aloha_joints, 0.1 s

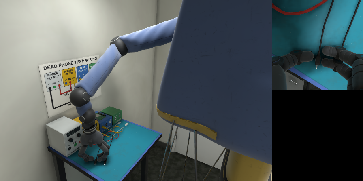R joints 76 -1 -119 98 -66 -14 -33, 497 160 5, -6 -5 -100, -74 -67 8, 18, tips 0 -21 159, 15 20 160, -15 20 160. Torso joints 917. Camera -67 614 660, 53 -77 -35, -82 -57 1
[1.328, -0.018, -2.069, 1.707, -1.158, -0.242, -0.580, 0.12, 0.000, -0.021, 0.159, 0.015, 0.020, 0.160, -0.015, 0.020, 0.160, 0.917]

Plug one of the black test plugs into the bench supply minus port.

[1.328, -0.017, -2.069, 1.708, -1.158, -0.242, -0.579, 0.05, 0.000, -0.015, 0.159, 0.015, 0.016, 0.160, -0.015, 0.016, 0.160, 0.917]
